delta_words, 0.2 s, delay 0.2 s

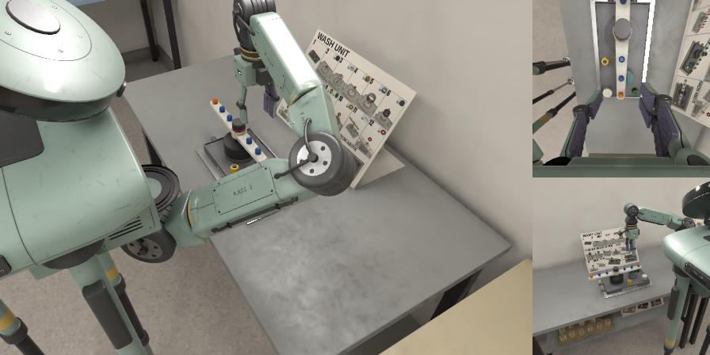R -25 582 837, 0 100 0, 86 0 51, 60. Base. Camera 824, 0 69 72, 100 0 0

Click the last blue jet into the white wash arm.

done
